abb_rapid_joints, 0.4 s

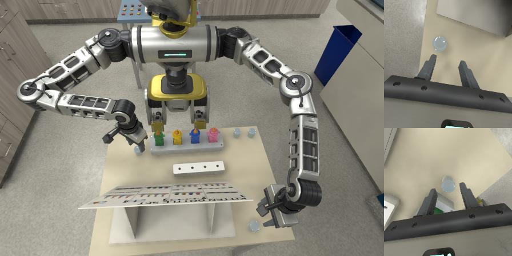R joints 72 54 -89 134 -107 88 118, 301 -171 901, 1 0 -100, -61 -80 0, 50. L joints 95 29 -123 47 -55 70 -78, 591 271 910, 0 -17 -99, -100 -5 1, 50. Torso joints 431. Base. Camera 747 8 1614, -59 6 -81, 7 100 2
T_ROB_R: MoveAbsJ [72.1,53.8,-88.8,133.9,-107.2,87.8,117.7], vmax, fine, tool0;
T_ROB_R: g_MoveTo 50.2;
T_ROB_L: MoveAbsJ [95.2,28.7,-122.9,47.2,-54.8,69.8,-77.7], vmax, fine, tool0;
T_ROB_L: g_MoveTo 50.2;
Set_torso [431.1];
Set_base [0.0,0.0,0.0];

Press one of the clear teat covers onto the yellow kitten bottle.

T_ROB_L: MoveAbsJ [92.6,19.9,-124.2,37.2,-54.6,69.1,-59.6], vmax, fine, tool0;
